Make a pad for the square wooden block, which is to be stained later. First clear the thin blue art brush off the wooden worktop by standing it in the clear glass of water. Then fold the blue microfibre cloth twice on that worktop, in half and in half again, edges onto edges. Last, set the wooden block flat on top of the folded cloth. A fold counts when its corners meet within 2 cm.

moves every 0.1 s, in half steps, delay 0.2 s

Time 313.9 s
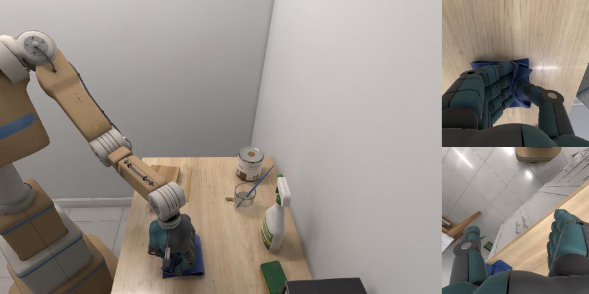C539 R403662263500600500565500576157t500404681i543593684m514593684r486593684l457593684e337621306 L474701364501600500400501493008t500516679i543482683m514482683r486482683l457482683e415642423

L498478501t500502501
L498480501
L497484503
L498488501
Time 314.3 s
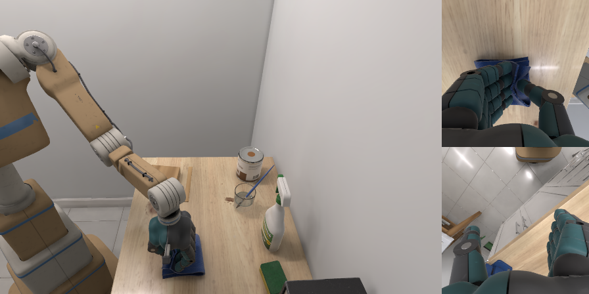C539 R403662263500600500565500576157t500404681i543593684m514593684r486593684l457593684e337621306 L474697364501600500400501493010t500518680i543482683m514482683r486482683l457482683e416642423

L498492501
hold
Lt500501500
hold
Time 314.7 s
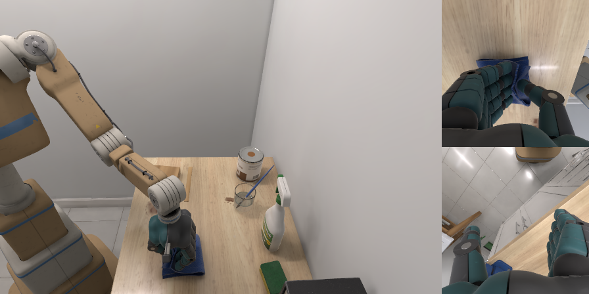C539 R403662263500600500565500576157t500404681i543593684m514593684r486593684l457593684e337621306 L474696364501600500400501493011t500519680i543482683m514482683r486482683l457482683e416641423

hold
hold
hold
Lt500497499i500501500m500501500r500501500l500501500
Lt500494498i500502499m500502499r500502499l500502499
Lt500493497i500503499m500503499r500503499l500503499
L497496503t500494498
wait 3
L496496501
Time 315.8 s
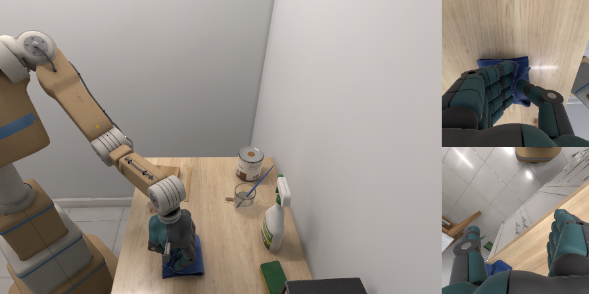C539 R403662263500600500565500576157t500404681i543593684m514593684r486593684l457593684e337622306 L474696364501600500400501493005t500514678i543484683m514484683r486484683l457484683e416641423

L494498502
L491502502
L491506502
L496510501
L496514501
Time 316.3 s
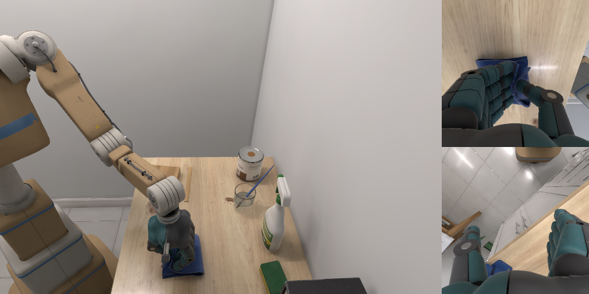C539 R403662263500600500565500576157t500404681i543593684m514593684r486593684l457593684e337622306 L473696364501600500400501493005t500514678i543484683m514484683r486484683l457484683e416642423

L497514503
L497514503
L498510501
L497506503
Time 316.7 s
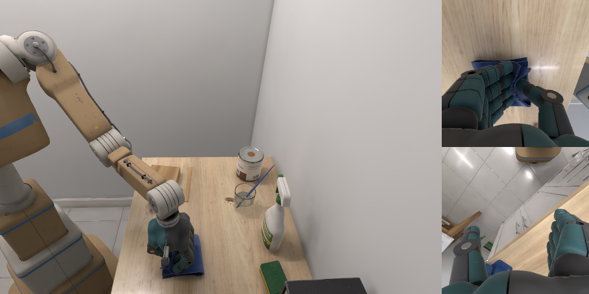C539 R403662263500600500565500576157t500404681i543593684m514593684r486593684l457593684e337622306 L473700364500600500400500493005t500514678i543484683m514484683r486484683l457484683e415643423

hold
hold
L498498501
hold
L497498503
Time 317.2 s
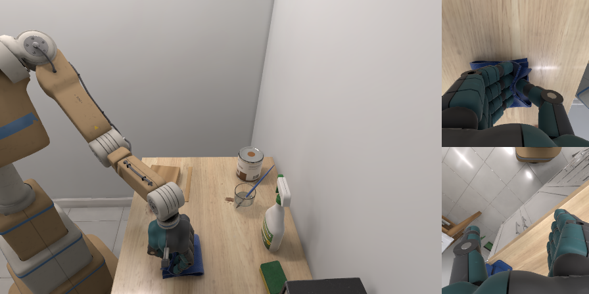C539 R403662263500600500565500576157t500404681i543593684m514593684r486593684l457593684e337621306 L473702364501600500400501493004t500514678i543484683m514484683r486484683l457484683e415643423

L491498502t500499500i500500501m500500501r500500501l500500501
L486498502t500505501i500498501m500498501r500498501l500498501
L483498502t500511502i500493501m500493501r500493501l500493501
L483498502500500500500t500508502i500497500m500497500r500497500l500497500
L486498502t500511501i500493500m500493500r500493500l500493500
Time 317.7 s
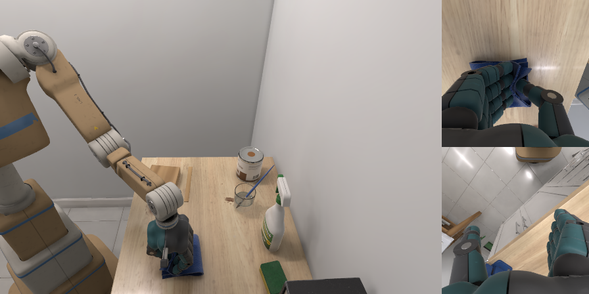C539 R403662263500600500565500576157t500404681i543593684m514593684r486593684l457593684e337621306 L472701364501600500400501493006t500515679i543483683m514483683r486483683l457483683e414644423

L486500502t500504501i500497500m500497500r500497500l500497500
L487500501t500508500i500493500m500491500r500491500l500491500
L487500501t500503500i500498500m500495500r500495500l500495500
L489498502t500508500i500493500m500490500r500490500l500490500
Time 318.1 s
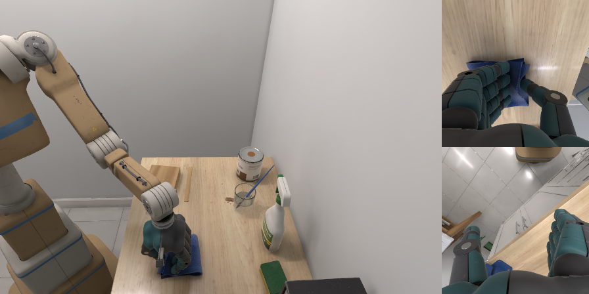C539 R403662263500600500565500576157t500404681i543593684m514593684r486593684l457593684e337621306 L470702364501600500400501493023t500525680i543477684m514477684r486477684l457477684e412645424

L491498502t500503500i500497500m500495500r500495500l500495500
L491500502t500508500i500493500m500490500r500490500l500490500
L491498502t500504500i500497500m500494500r500494500l500494500
L491498502t500508500i500492500m500490499r500490499l500490499
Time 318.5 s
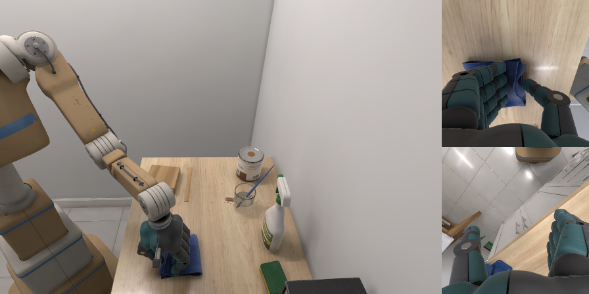C539 R403662263500600500565500576157t500404681i543593684m514593684r486593684l457593684e337621306 L468702363501600500400501493034t500530681i543470684m514470684r486470684l457470684e410646424

L491498502t500504499i500497499m500494499r500494499l500494499
L491496502t500508500i500494500m500491499r500491499l500491499
L491492502t500506500i500496500
L493488501i500500501m500495500r500495500l500495500
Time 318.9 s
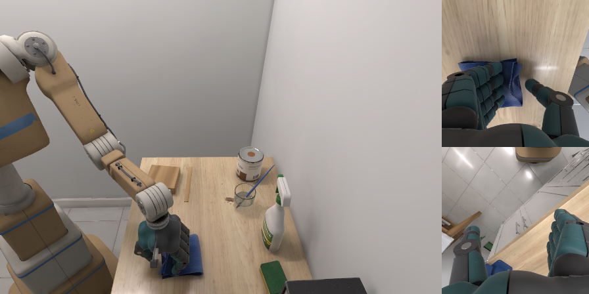C539 R403662263500600500565500576157t500404681i543593684m514593684r486593684l457593684e337621306 L466702363501600500400501493050t500537681i543461683m514461683r486461683l457461683e409647424

L496486501i500503501m500501501r500501501
Lm500504501r500504501l500503501
L497494503i500505501l500504501
Lm500503500r500503500l500503500
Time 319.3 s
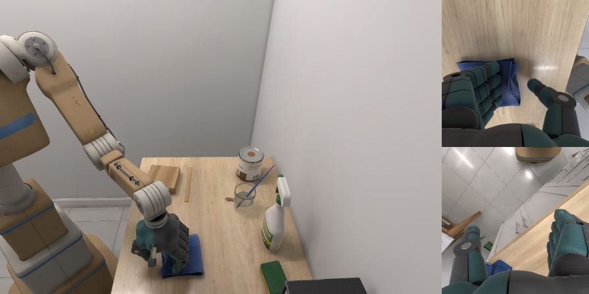C539 R403662263500600500565500576157t500404681i543593684m514593684r486593684l457593684e337621306 L465700363501600500400501493060t500541680i543456683m514456683r486456683l457456683e409647424

Li500502500m500502500r500502500l500502500
hold
L493496501
L486496502
L480498502
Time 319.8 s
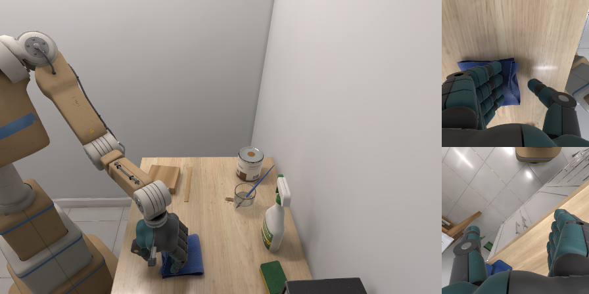C539 R403662263500600500565500576157t500404681i543593684m514593684r486593684l457593684e337621306 L465700363501600500400501493056t500542680i543460684m514460684r486460684l457460684e409647424

L477498501
L474496501
L472496501
L473498500
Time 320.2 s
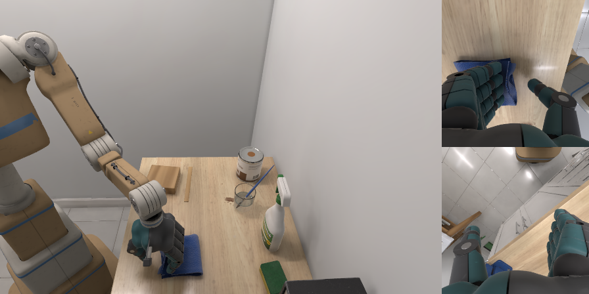C539 R403662263500600500565500576157t500404681i543593684m514593684r486593684l457593684e337621306 L462700363501600500400501493056t500542680i543460684m514460684r486460684l457460684e406649424

L476500500
L479498500
L480496502
L486494502
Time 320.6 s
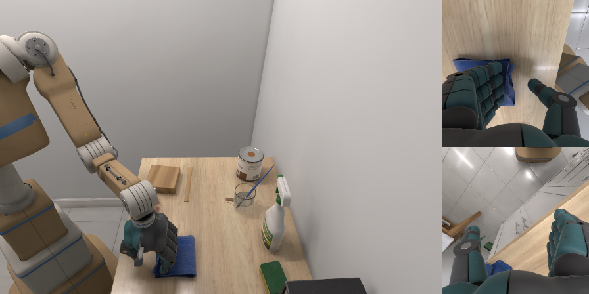C539 R403662263500600500565500576157t500404681i543593684m514593684r486593684l457593684e337621306 L457700363501600500400501493056t500542680i543460684m514460684r486460684l457460684e402652423

L490492504
L496484501
L501476502
L510470502
